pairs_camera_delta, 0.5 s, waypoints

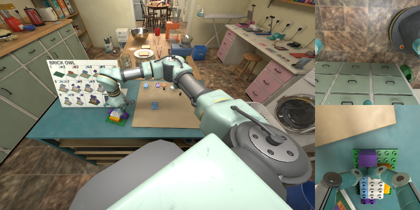R -211 38 630, -1 64 77, -74 52 -44, 70, tips 0 -8 146, 7 4 146, -98 57 126. L -539 232 247, 0 64 77, 85 -41 34, 142, tips 0 82 147, 71 -41 147, -71 -41 147. Base. Head -32 50. Camera 1435, 0 -64 -77

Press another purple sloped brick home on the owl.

R: position x=+0 y=+9 z=+11 rotation rx=-0.1 ry=+0.1 rz=-0.1 grip=-1 thumb thumb_x=+0 thumb_y=+1 thumb_z=+1 index index_x=-1 index_y=-1 index_z=+1 middle middle_x=+0 middle_y=-1 middle_z=+0 | L: position x=+0 y=+0 z=+1 rotation rx=-0.1 ry=+0.0 rz=+0.0 | base forward=+0 left=+0 turn_left=+0.0 | head pan=+0.1 tilt=+0.0
